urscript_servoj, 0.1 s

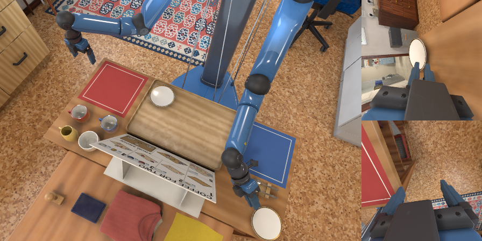R joints 49 29 83 0 -112 -49, 420 -601 28, 0 0 -100, 0 -100 0, 94. L joints 1 39 51 -51 -66 -18, 744 381 46, 40 71 -58, -28 -51 -81, 15. Torso joints 555. Base. Camera 937 87 926, -41 -11 -91, -40 91 7
servoj([0.8475, 0.4977, 1.4541, -0.0002, -1.9521, -0.8474]) # right
rq_move(0) # right
servoj([0.0121, 0.6853, 0.8908, -0.8829, -1.1583, -0.3220]) # left
rq_move(215) # left
set_torso([0.555])
set_base([0.000, 0.000, 0.0000])

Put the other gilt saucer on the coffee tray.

servoj([0.0181, 0.6926, 0.8634, -0.8884, -1.1406, -0.3084]) # left
